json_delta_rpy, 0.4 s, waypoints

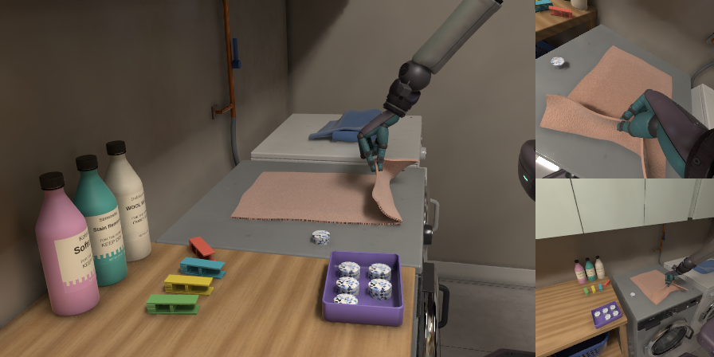R 486 33 59, -16 24 -96, 99 6 -15, 0, tips 15 41 126, 16 55 127, 6 44 70, -10 40 62, -21 40 56. Camera 379 1281 474, 28 -90 -33, -96 -28 -5

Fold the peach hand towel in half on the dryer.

{"arm": {"position": {"x": 89.4, "y": 6.3, "z": 23.0}, "rotation": {"roll": -0.7, "pitch": 3.3, "yaw": -0.2}, "thumb": {"thumb_x": 5.2, "thumb_y": 39.8, "thumb_z": -20.1}, "index": {"index_x": 8.3, "index_y": -37.9, "index_z": -21.2}, "middle": {"middle_x": 0.0, "middle_y": 0.0, "middle_z": -4.0}, "ring": {"ring_x": 0.0, "ring_y": 0.4, "ring_z": -4.3}, "little": {"little_x": 0.0, "little_y": 0.2, "little_z": -2.7}}}
